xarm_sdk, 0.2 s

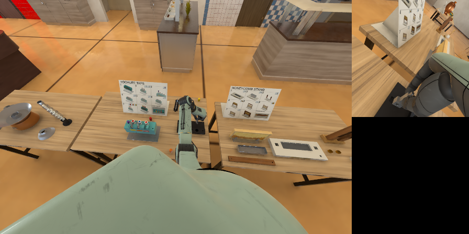R 552 387 94, 0 0 -100, 81 -58 0, 0, tips 19 43 148, 22 68 150, 8 52 83, -13 49 73. Base. Head 53 55. Camera 73 58 902, 34 46 -82, 80 -60 0
arm.set_servo_cartesian([552.5, 387.3, 93.6, 179.9, -0.2, 54.4])
arm.set_gripper_position(0)
arm.move_thumb(19.2, 43.2, 148.3)
arm.move_index(21.6, 68.3, 150.0)
arm.move_middle(8.2, 52.2, 82.9)
arm.move_ring(-13.5, 48.8, 73.3)
base.move(0.0, 0.0, 0.0)
head.move(53.1, 55.0)

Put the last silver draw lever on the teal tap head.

arm.set_servo_cartesian([540.3, 392.9, 105.4, 179.9, -0.2, 63.3])
arm.move_thumb(21.4, 61.4, 142.2)
arm.move_index(24.6, 49.8, 143.1)
arm.move_middle(8.2, 52.4, 80.2)
arm.move_ring(-13.5, 49.8, 71.2)
base.move(0.1, 0.0, 0.0)
head.move(52.9, 55.0)
